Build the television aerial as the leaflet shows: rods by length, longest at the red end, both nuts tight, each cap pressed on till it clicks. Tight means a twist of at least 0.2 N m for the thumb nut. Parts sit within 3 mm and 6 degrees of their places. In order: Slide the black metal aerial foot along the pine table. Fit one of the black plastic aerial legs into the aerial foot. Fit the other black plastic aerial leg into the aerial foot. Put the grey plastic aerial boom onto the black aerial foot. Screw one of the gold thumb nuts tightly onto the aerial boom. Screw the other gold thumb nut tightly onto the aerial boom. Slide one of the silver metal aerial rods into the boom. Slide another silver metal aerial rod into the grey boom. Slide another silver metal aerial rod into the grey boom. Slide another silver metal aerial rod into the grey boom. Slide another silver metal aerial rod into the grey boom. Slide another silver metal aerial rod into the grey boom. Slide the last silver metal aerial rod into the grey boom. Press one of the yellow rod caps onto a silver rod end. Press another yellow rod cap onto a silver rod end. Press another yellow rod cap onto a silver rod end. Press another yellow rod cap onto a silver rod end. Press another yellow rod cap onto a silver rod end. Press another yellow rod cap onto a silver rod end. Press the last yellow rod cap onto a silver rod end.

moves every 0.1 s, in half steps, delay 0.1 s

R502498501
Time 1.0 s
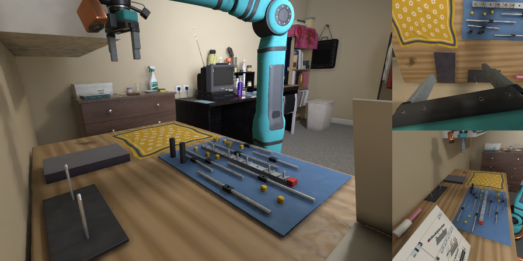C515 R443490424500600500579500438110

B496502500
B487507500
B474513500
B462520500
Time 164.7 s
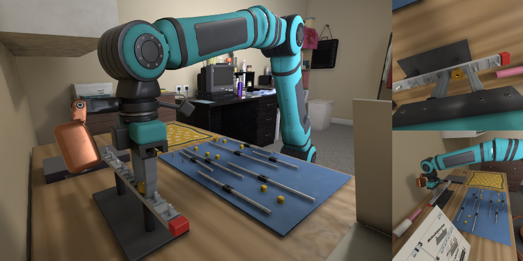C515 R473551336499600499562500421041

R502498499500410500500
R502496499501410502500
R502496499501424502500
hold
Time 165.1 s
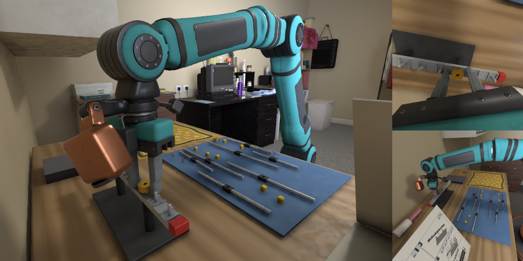C515 R473552336499600499591500458041

R501498502500474500500
R501498502
hold
hold
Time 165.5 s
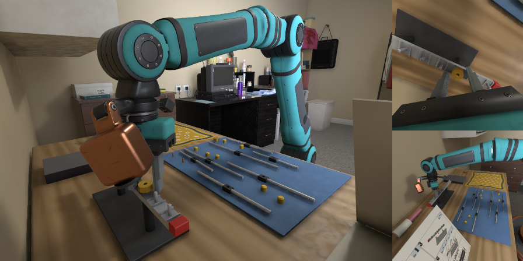C515 R473551336499600499598501479041

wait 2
R502496499500500500497
hold
R502496501500500500497
R502498501
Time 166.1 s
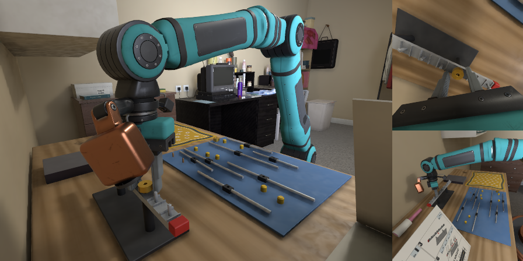C515 R473551336499600499598501479038

R502498501500500500497
hold
R502498501500500500497
hold
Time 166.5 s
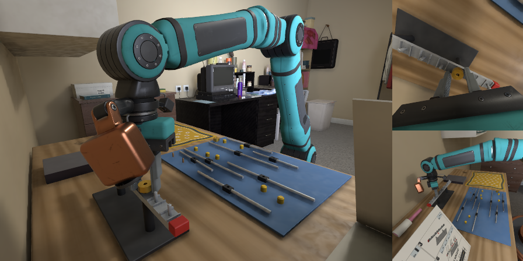C515 R473551336499600499598501479033

R502496501500500500497
hold
R502496499500500500497
hold
R502496499500500500497
hold
R501496502500500500497
hold
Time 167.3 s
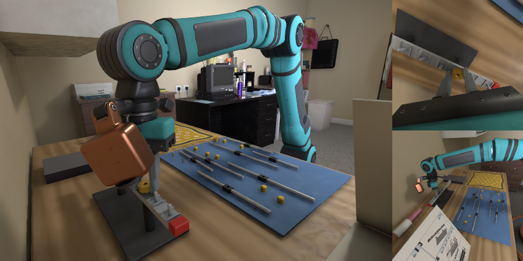C515 R473551336499600499598501479026

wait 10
R502496501
hold
hold
R502496501500508500500
R502496501500520500500
R502496501500532500500
R502496501500540500500
R502496501500544500500
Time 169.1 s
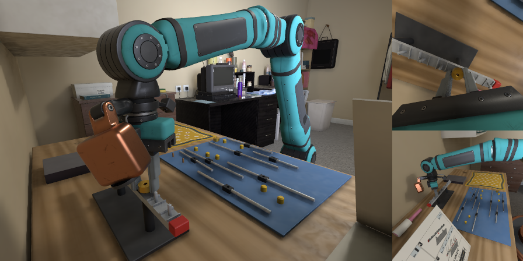C515 R473551336499600499596501472026

R502496501500544500500
R502496501500544500500
R502496501500544500500
R502496499498544501500
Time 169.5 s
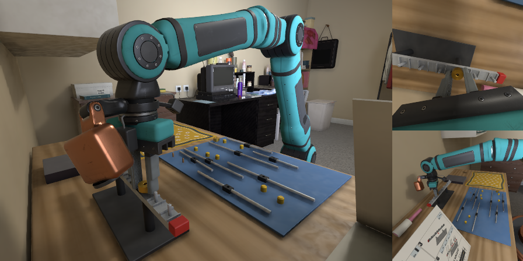C515 R473552336499600499587501451026

R502496499498546501500
R502496499498546501500
R502496499499546498500
R502496499499544498500
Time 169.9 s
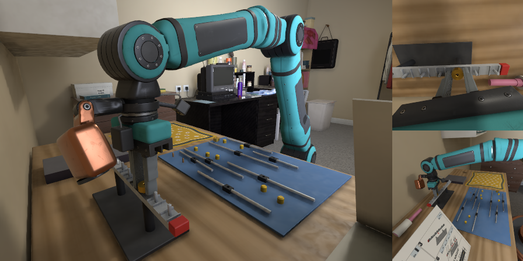C515 R473552336499600499573500432026

R502496501499544498500
R502496501500544500500
R502496501498544501500
R502496501498544501500
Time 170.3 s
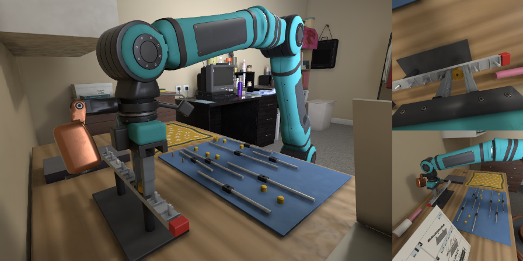C515 R473552336499600499556500417026

R502496499498544501500
R502496499499538498500
hold
R502496499500514500500
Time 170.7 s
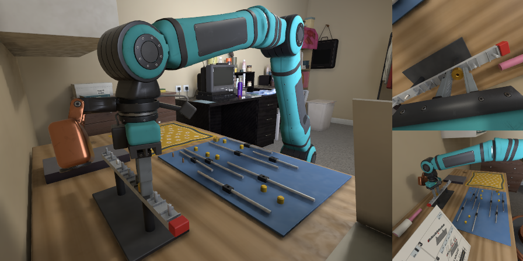C515 R473552336499600499536500407026

hold
hold
hold
hold
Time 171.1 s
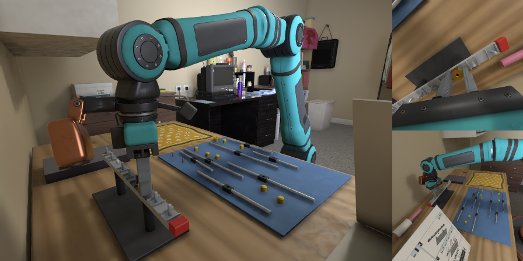C515 R473552336499600499530500405026

R502496501500516500500
R502496501499546498500
R502496501498574499500
R502496501498594499500
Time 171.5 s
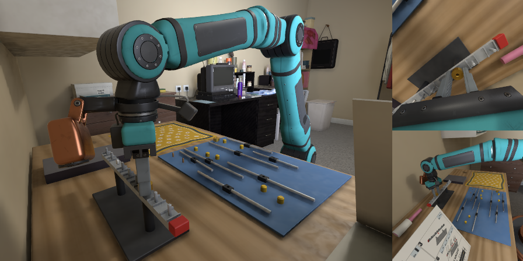C515 R473552337499600499519500402026

R502496501498602499500
R502498501499606498500
R502498501499608498500
R502498501499608498500
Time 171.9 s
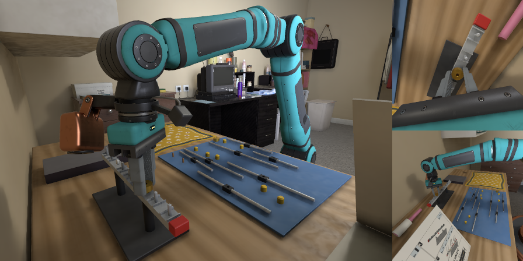C515 R473552337499600499468499405026

R502498501499608498500
R502498501499608498500
R502496501499608498500
R502496499499608498500
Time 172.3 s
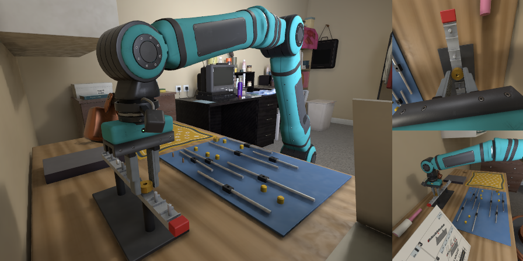C515 R473552337500600499422499437026

R502496499499608498500
R502496499499608498500
R502496501499606498500
R502496501500590500500
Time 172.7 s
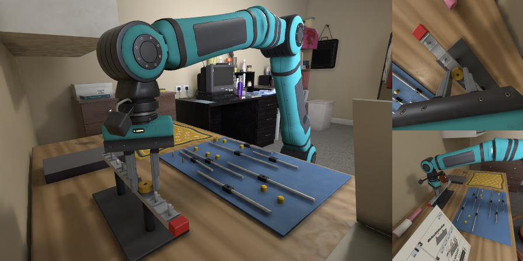C515 R473552337500600499401499488026

R502496501500560500500
R502496501500532500500
hold
hold
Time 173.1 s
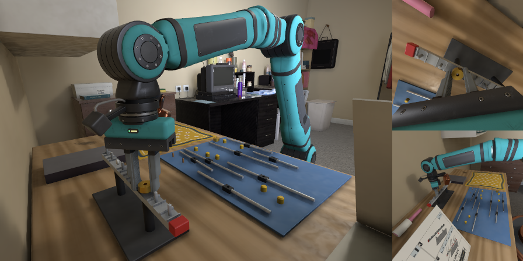C515 R473552337499600499402499521026

hold
hold
R502498501500500500515
hold
hold
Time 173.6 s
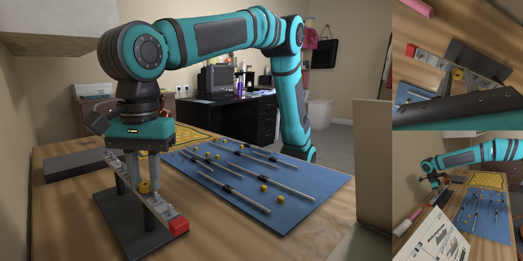C515 R473552337499600499402499521039

hold
hold
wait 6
R500496500500486500500
R500496500500462500500
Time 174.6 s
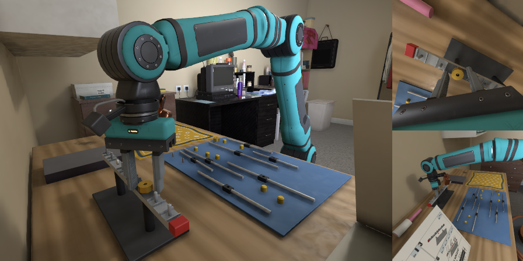C515 R473552337499600499402500521041

R500496500501436502500
R502498499501420502500
R502498501501414502500
R502498501501412502500
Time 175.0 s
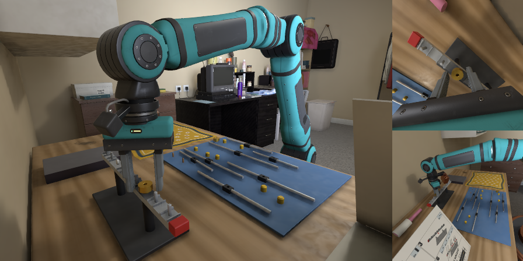C515 R473552337499600499400499491041

R502496501501412502500
R502496499501410502500
R502496499501410502500
R502496499501410502500
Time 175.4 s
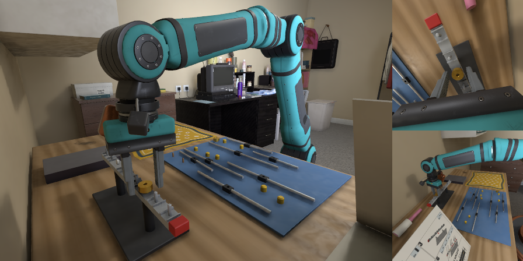C515 R473552337499600499415499448041

R502498501501410502500
R502498501501412502500
R502498501501412502500
R502496501500412500500
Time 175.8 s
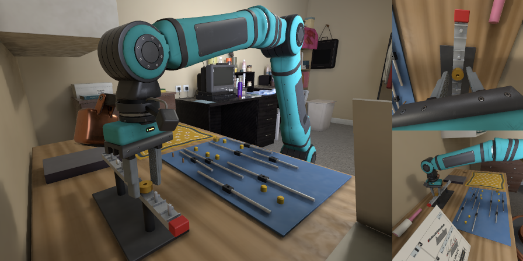C515 R473552337499600499447499415041

R502496501500410500500
R501496502500410500500
R500498500501410502500
R500498500501410502500
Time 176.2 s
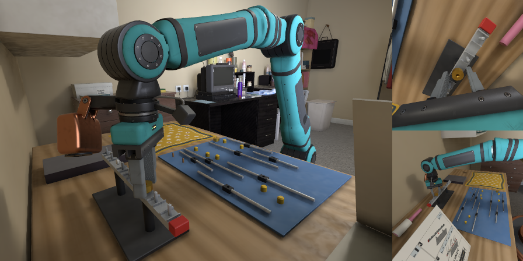C515 R473552337499600499491499400041

R500498500501410502500
R502496501501410502500
R502496501501412502500
R502496501501412502500
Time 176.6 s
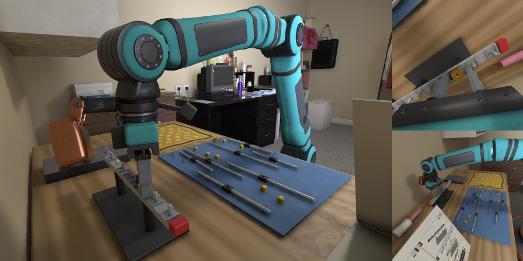C515 R473552336499600499537499407041

R502498501500412500500
R501498502500410500500
R501498502500410500500
R500496500501410502500
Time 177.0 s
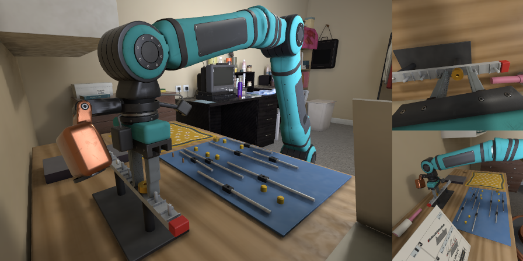C515 R473552337499600499575500433041

R502496499501410502500
R502496499501424502500
R502498501500450500500
hold
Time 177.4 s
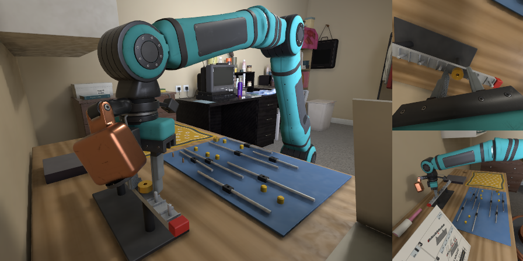C515 R473551336499600499596501472041

hold
hold
hold
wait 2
R502496499500500500497
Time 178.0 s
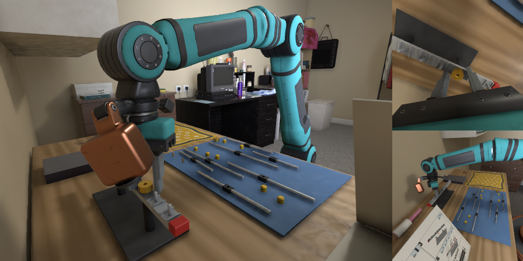C515 R473552337499600498598500478041

hold
R502496499500500500497
hold
R501498502500500500497
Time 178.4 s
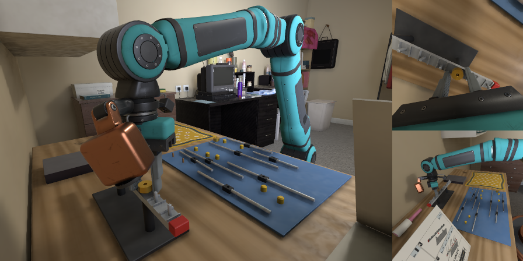C515 R473552336499600499598500478035

hold
R501498502500500500497
hold
R502496501501500502497
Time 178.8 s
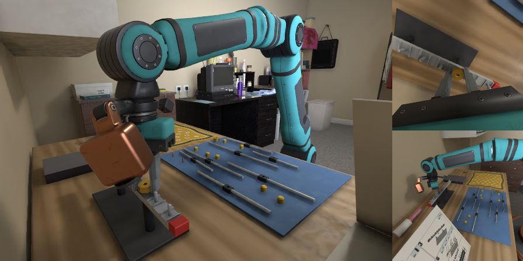C515 R473552336499600499598500478029

hold
R502496501500500500497
R502496501500500500500
R502496501500500500497
hold
R502496501500500500497
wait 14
R501496502500518500500
R501496502500550500500
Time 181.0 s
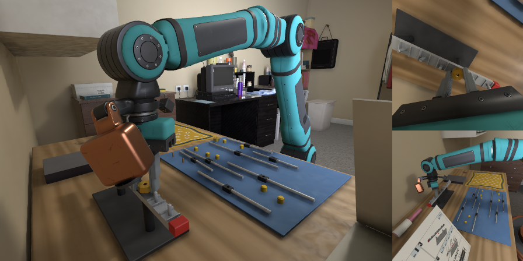C515 R473552336499600499598501478026

R501496502500580500500
R501496502498602499500
R502496499498610499500
R502496499498614499500
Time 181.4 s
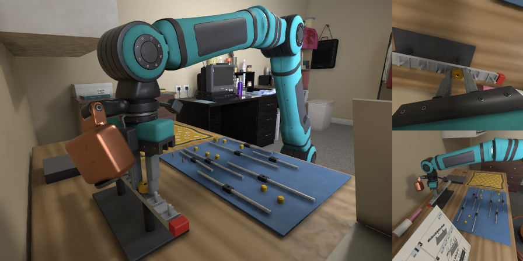C515 R473552336499600499586500449026

R502496499499614498500
R502498501499616498500
R502498501499616498500
R502498501499616498497
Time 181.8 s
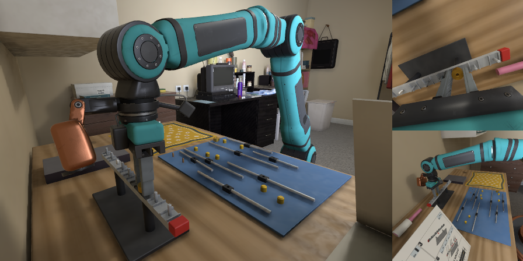C515 R473552336499600499543499410025

R502498501499616498500
R501498502499616498500
R502498501500604500500
R502498501498584501506
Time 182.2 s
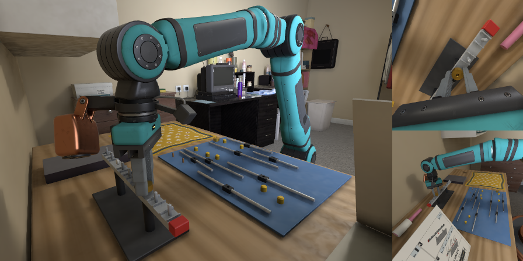C515 R473552337499600499485499401027

R502498499498562501500
R502498499498548501500
R500498500500542500500
R501498502500540500506
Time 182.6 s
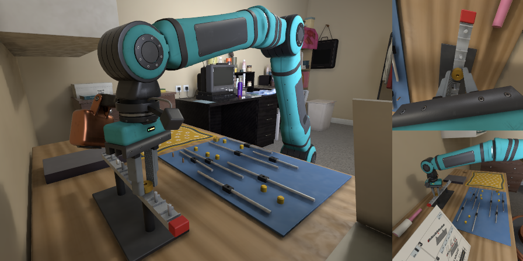C515 R473552337499600499449499414025

R502498499500538500500
R502496501498538501500
R502496501498540501500
R502498501500490500500
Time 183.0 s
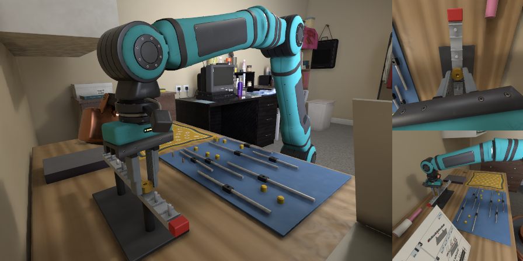C515 R473552337499600499433499426026

R501498502500480500506
hold
R502498501500488500500
hold
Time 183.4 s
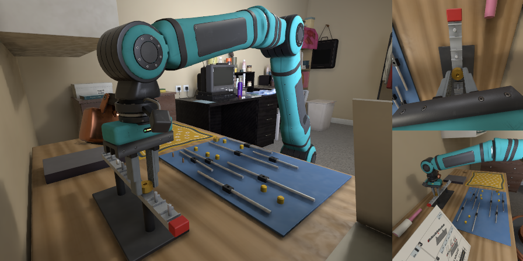C515 R473552337499600499435499424025

R502498501500502500516
hold
hold
hold
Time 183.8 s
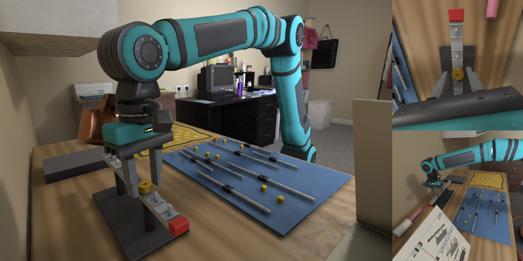C515 R473552337499600499435499424041

hold
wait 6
R502496499500486500500
R502496499500462500500
R502496499501438502500
